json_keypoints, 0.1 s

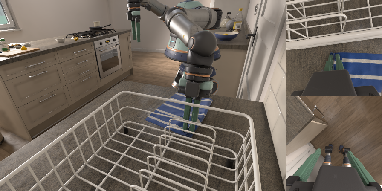R 404 74 1093, 0 0 -100, 0 -100 0, 80. L 431 682 931, 21 21 -95, 67 -74 -1, 7. Camera 650 995 1236, -24 -85 -47, -95 30 -5
{"right": {"points": [404.1, 73.8, 1212.7, 404.2, 123.9, 1092.8, 404.2, 23.9, 1092.7]}, "left": {"points": [404.9, 657.1, 1045.5, 439.7, 672.1, 930.9, 421.6, 692.1, 931.2]}}

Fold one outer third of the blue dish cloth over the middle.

{"right": {"points": [404.1, 73.9, 1212.7, 404.2, 124.0, 1092.7, 404.1, 24.0, 1092.7]}, "left": {"points": [405.0, 657.1, 1044.1, 439.6, 672.3, 929.4, 421.9, 691.8, 929.7]}}
